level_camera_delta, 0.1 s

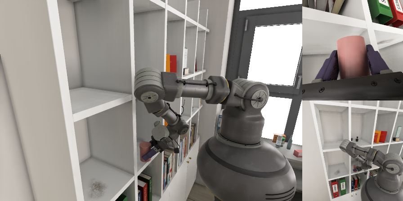R -30 477 720, -76 64 -7, 9 0 -100, 58. Camera 1636, 0 27 96, 100 0 0

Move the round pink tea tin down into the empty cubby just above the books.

R477507566501525500490
